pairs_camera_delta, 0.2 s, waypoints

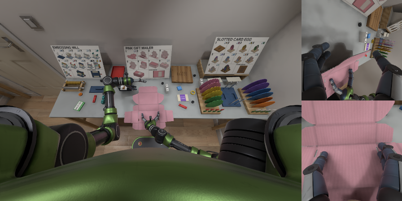R -4 118 862, 0 -56 83, 100 -6 -4, 124, tips 0 -70 146, 12 70 147, -12 72 146. L -92 -128 830, 69 10 72, 70 -33 -63, 106, tips 0 62 145, 12 -61 146, -12 -60 147. Base. Head 0 64. Camera 846, 0 -43 -90

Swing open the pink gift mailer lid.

R: position x=+2 y=+5 z=+8 rotation rx=-0.9 ry=+0.5 rz=-0.2 grip=+2 thumb thumb_x=+0 thumb_y=-6 thumb_z=-2 index index_x=+0 index_y=+0 index_z=+0 middle middle_x=+0 middle_y=-5 middle_z=+2 | L: position x=+31 y=+11 z=-2 rotation rx=+0.0 ry=+0.0 rz=-0.3 thumb thumb_x=+0 thumb_y=-1 thumb_z=+0 index index_x=+0 index_y=+0 index_z=+0 middle middle_x=+0 middle_y=+0 middle_z=+0 | base forward=+0 left=+0 turn_left=+0.0 | head pan=+0.1 tilt=+0.0
